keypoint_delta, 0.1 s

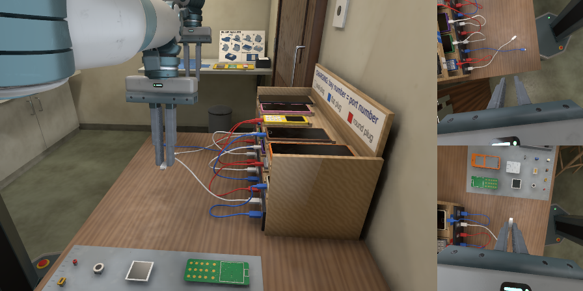R -111 271 477, -3 99 -17, -99 0 12, 11. L -92 207 945, -2 98 -21, -100 0 8, 24. Camera 416, 0 45 89, 100 0 0

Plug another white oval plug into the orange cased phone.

R517480502500500506522500495 L500500500
